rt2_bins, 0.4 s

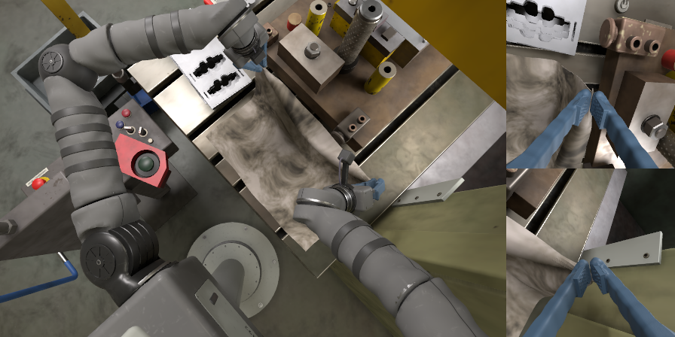R 550 -28 222, 72 -30 -62, 39 -56 73, 1. L 564 417 208, 31 0 -95, 95 0 31, 1. Camera 259 110 947, 13 14 -98, 74 -68 0

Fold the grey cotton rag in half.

0 128 128 127 128 126 128 248 128 128 127 128 128 128 252
